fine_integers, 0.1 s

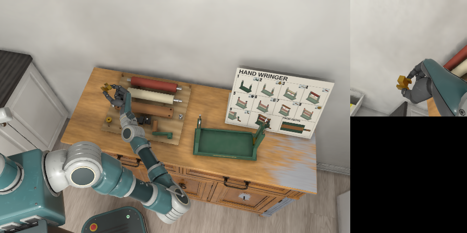R 460 -254 299, 73 67 14, 68 -73 -8, 12, tips 15 29 124, 15 66 125, 7 45 63, -10 42 56, -22 42 51. Base. Camera -254 -348 1256, 47 -12 -88, -29 -96 -2
46002,-25379,29883,-16432,-5711,-18362,1208,1479,2865,12419,1487,6623,12472,673,4522,6278,-991,4240,5602,-2177,4177,5125,0,0,0

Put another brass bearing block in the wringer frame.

45677,-25573,30346,-16651,-6037,-17943,0,1831,5811,11243,2072,3727,11294,674,4449,6247,-1002,4262,5574,-2139,4177,5123,-3,-13,1
